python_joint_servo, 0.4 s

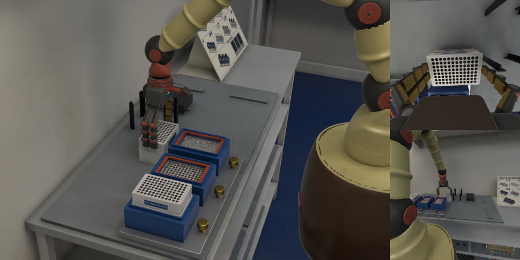R joints 11 24 31 83 0 41 3, 631 -115 935, 1 0 -100, -25 -97 0, 132. Torso joints 262. Base. Camera 443 1133 1752, 5 -84 -53, -100 -8 3
arm.servo_j([0.191, 0.410, 0.540, 1.455, 0.002, 0.722, 0.059])
arm.gripper.move(0.132)
torso.move(0.262)
base.move(0.000, 0.000, 0.000)

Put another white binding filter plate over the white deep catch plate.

arm.servo_j([0.190, 0.414, 0.539, 1.451, 0.001, 0.724, 0.060])
arm.gripper.move(0.116)
